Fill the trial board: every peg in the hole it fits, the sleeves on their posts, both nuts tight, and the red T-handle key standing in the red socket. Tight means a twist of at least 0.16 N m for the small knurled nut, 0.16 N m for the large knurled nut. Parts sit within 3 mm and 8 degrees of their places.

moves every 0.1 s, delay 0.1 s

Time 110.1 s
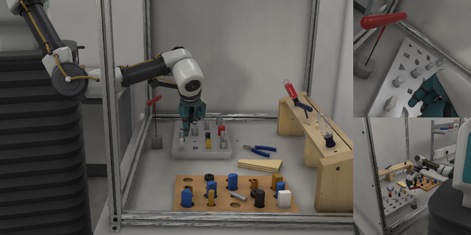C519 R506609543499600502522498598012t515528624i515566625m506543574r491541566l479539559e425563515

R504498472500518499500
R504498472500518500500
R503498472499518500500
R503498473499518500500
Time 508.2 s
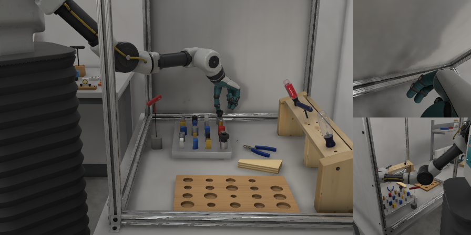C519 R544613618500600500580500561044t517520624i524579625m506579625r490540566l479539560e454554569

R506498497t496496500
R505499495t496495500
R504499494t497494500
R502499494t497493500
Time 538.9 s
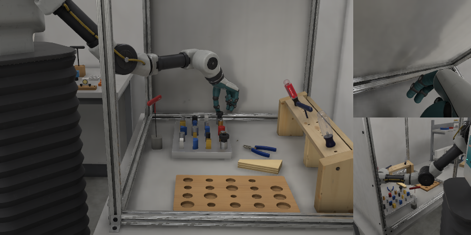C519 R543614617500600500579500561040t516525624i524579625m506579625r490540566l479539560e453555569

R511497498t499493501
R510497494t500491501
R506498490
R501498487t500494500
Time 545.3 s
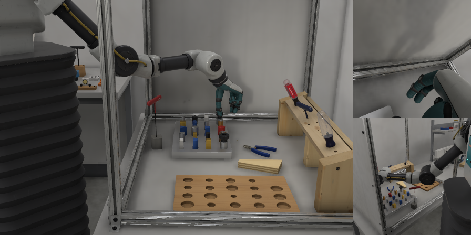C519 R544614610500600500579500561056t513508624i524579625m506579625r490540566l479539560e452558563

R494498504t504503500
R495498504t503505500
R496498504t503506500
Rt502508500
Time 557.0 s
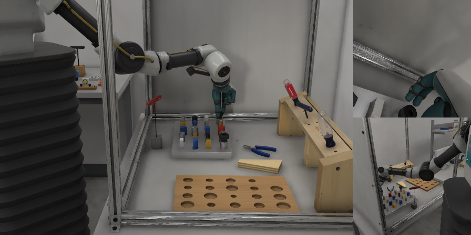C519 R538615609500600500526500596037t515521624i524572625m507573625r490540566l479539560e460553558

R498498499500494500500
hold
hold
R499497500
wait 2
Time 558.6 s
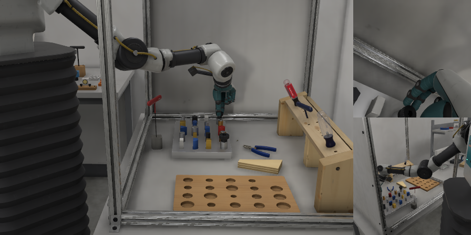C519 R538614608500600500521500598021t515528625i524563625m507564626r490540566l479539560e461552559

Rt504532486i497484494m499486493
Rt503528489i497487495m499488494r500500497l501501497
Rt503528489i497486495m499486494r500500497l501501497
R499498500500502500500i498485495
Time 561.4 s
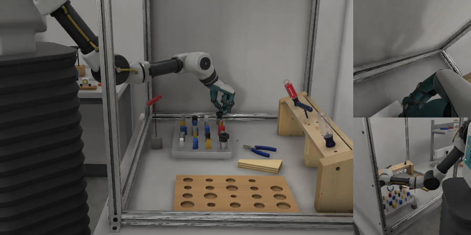C519 R538614609500600500588500547000t531552616i523558625m505561625r490543556l478542551e445564561

Rt493475506i501511499m499513500r500499502l500499501
Rt489471505i501514499m501510500r500496504l501497503
R500502499t486473503i500515499m502505500r500499505l501498505
R500499501500500500500t490488501i499507500r500499503
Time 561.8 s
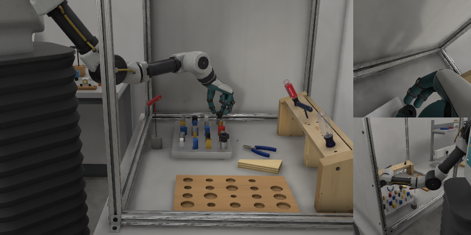C519 R537615608500600500589500546034t522524623i526571624m504574625r490541558l479540553e445564561

Rt496500500i498501501r499501505l500500502
Rt499505500i499497501l500501503
Rl500500503
Rr500500502
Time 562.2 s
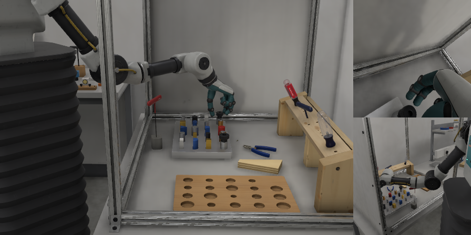C519 R538615609500600500589500546040t515519624i524574625m506573625r490541564l479540557e445564561

hold
Rl500500501
Rr500499501
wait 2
Rt500504500i500496500m500496500
hold
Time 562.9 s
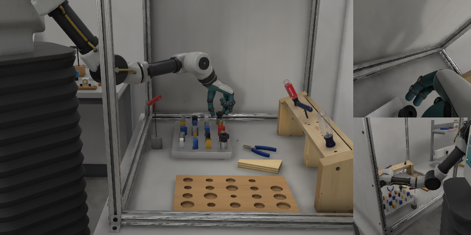C519 R537615609500600500589500547038t515520624i524572625m506573625r490540566l478539559e445564562

Rt500504500i500496500m500496500
Rt500503500i500496500m500496500
Rt500503500i500496500m500496500
Rt500503500i500496500m500496500
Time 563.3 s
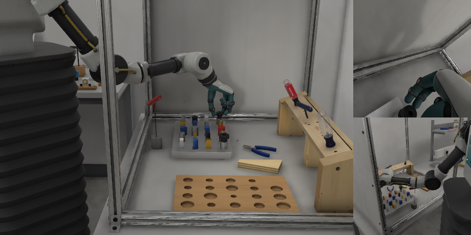C519 R537615609500600500589500547028t515525624i524567625m506567625r490540566l478539559e445564562

Rt500503500i500496500m500496500
Rt500503500i500496500m500496500
Rt500503500i500496500m501500500
Rt500499500i500496500
Rt500507498i499497499m500496498
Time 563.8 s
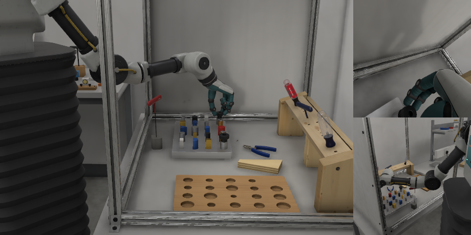C519 R538615609500600500589500547022t515527624i524562626m507565625r490540566l478539559e445564562

Rt502521493i498491496m499488495r500500497l501500498
Rt503528490i497487495m499485494
Rl501501497
Ri498487495r500500497
Rl501500498
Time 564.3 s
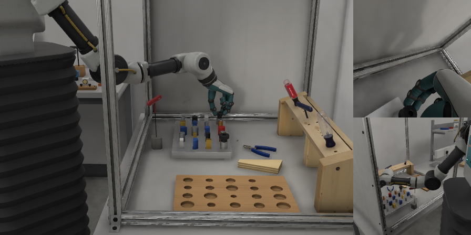C519 R537615609500600500588500547017t515530623i524561625m506564625r490540562l479540556e445564561

Rr500500497l500500498
Rr500500497l500500498
hold
R499498499500502500500t502526490r500501497l500501498
R499498500500505500500
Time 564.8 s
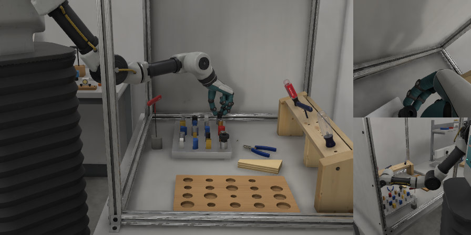C519 R537615609500600500589500546017t515530624i524561625m506563625r490540559l479540553e445564562

R499498500500508500500
R499498499500512499500t503528489i497487495m499485494r500501498l500501498
R499498499500514499500t504529488i497486495m499484493
R499498499500515500500t505533485i497484494m499482491r500501499
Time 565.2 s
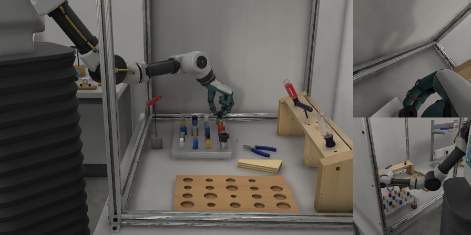C519 R537615609500600500595500531017t512531623i524561624m506564625r490542556l478542551e443564564

R499498498500514500500t508536483i497483493m499479490r500502499
R499498498499511500500
R499498498499508500500t510536483
Rt511536483
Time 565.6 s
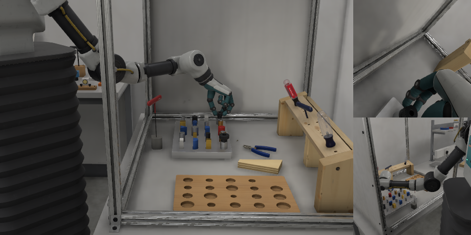C519 R537615609500600500599500516015t510531623i525559624m504563625r490543556l478542551e442563567

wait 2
Rt506519494i497492497m501489496
Rt499500500i500499500m500499500
Rt500498500i500502500m500502500
Rt500496500i500504500m499504500
Rt502490500i501511500m500510500r500499502l500499501
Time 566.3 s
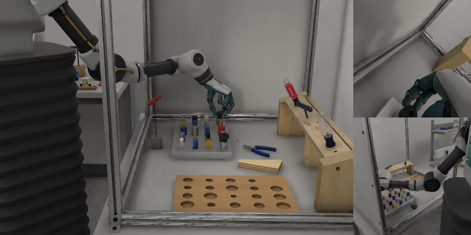C519 R538615609500600500599500515021t510529623i526563625m504566625r490543555l478542551e442563567

Rt504489500i500512500m501509500r500496504l501497503
Rt504493501i498510501m502505500r500499505l500499504
Rt503498501i498504501m502501500r500499503l500499503
Rr500500506l501499506
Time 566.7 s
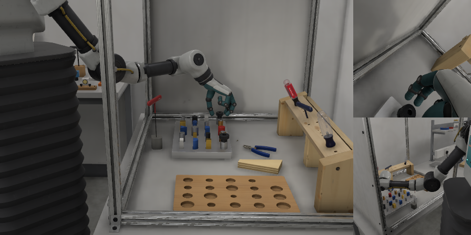C519 R537615608500600500599500515040t514519624i525575626m505574625r490541560l478540554e442563567

Rt501501500i499499500m501500500
Rr500499505
Rr500500502
hold
R499494500
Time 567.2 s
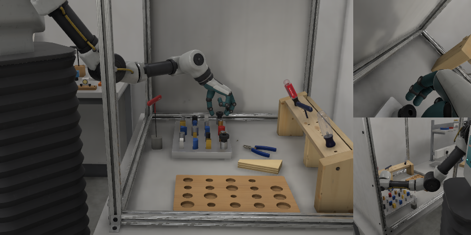C519 R537615608500600500599500515039t515520624i524574626m506574625r490540566l479539559e442563567

R499487500
R498479499500499500500
R497472498500497500500
R495472496500494500500
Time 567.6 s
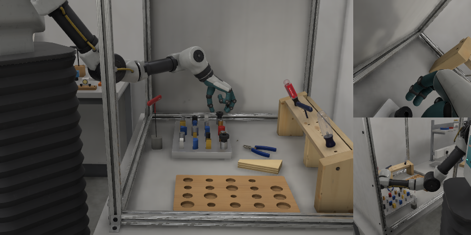C519 R537609608500600500599500516039t515520624i524574626m506574625r490540566l479539559e442564566

R493478493500490500500
R490483490500486500500
R489484489500483500500
R489482489500481500500
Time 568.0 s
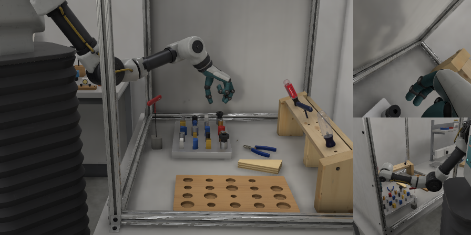C519 R534601605500600500595500532039t515520624i524574626m506574625r490540566l479539559e442566559

R488481489500481500500
R487482489500482501500
R488482489500482501500
R488482488500482500500
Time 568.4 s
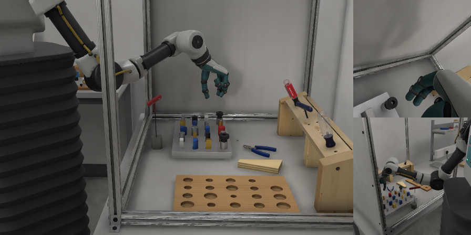C519 R530594600500600500583500556039t515520624i524574626m506574625r490540566l479539559e443567548

R488482488501482500500
R488482488500481501500
R488481489500482501500
R488482490500482501500
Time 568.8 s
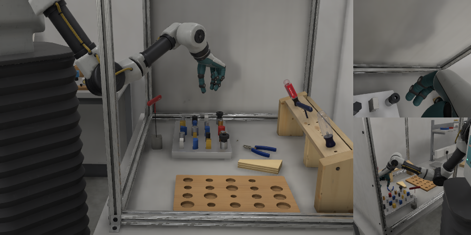C519 R525587595500600500565500576039t515520624i524574626m506574625r490540566l479539559e447565536

R488483489500482501500
R489484490501484500500
R490487491501486500500
R490490492500487500500
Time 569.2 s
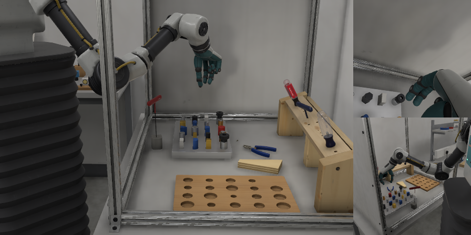C519 R521581591501600500544500590039t515520624i524574626m506574625r490540566l479539559e451560525

R490493493500488501500
R489495493500487500500
R487497492500485500500
R484498491500484500500
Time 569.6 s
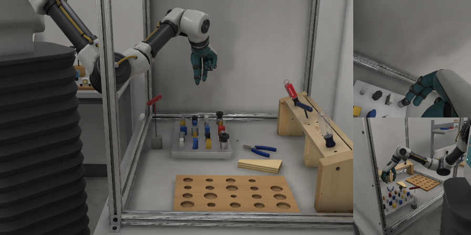C519 R516578588501600500526500597039t515520624i524574626m506574625r490540566l479539559e453556517

R483498490500483500500
R483498489500482500500
R483498490500482500500
R483499490500482500500
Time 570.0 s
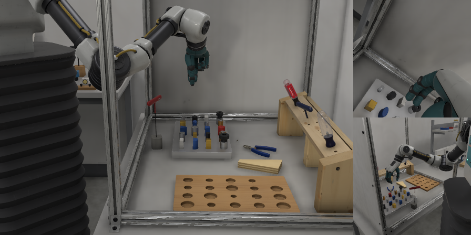C519 R510578583501600500501500600039t515520624i524574626m506574625r490540566l479539559e454551508

R483499490500482500500
R483498490500482500500
R483498490500482500500
R483499490500482499500
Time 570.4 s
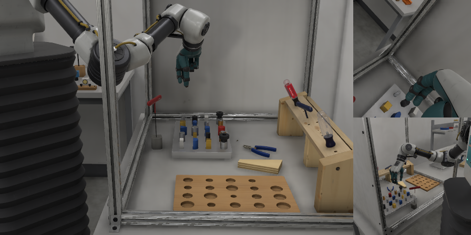C519 R503578579502600500475500597039t515520624i524574626m506574625r490540566l479539559e455546502

R483499490500481500500
R483498490500482500500
R483498490500482500500
R483499490500482500500
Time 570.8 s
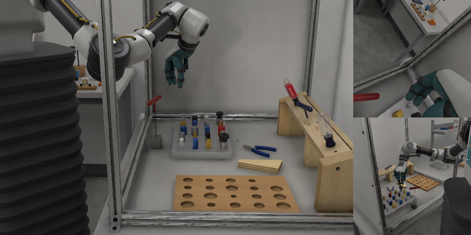C519 R496578574503600501450500587039t515520624i524574626m506574625r490540566l479539559e455542498

R483498490500482500500
R483498490500482500500
R483498490500482500500
R483499490499482499500
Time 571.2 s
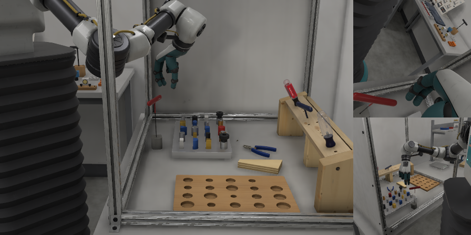C519 R489578570503600503429500570039t515520624i524574626m506574625r490540566l479539559e455539496

R483499490499482499500
R484499491500484500500
R486498492500486500500
R489499494499489500500
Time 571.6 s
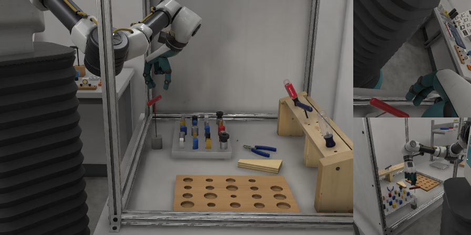C519 R482578566503600503414501551039t515520624i524574626m506574625r490540566l479539559e455538494

R492499496499492500500
R495499499500495500500
R498498500
hold
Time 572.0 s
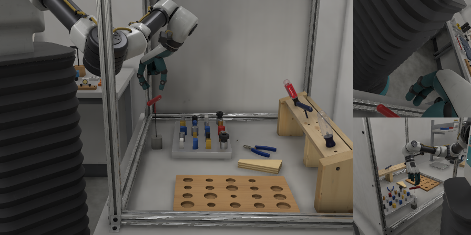C519 R479578564503600503409502541039t515520624i524574626m506574625r490540566l479539559e455538494

hold
hold
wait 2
R500500502
hold
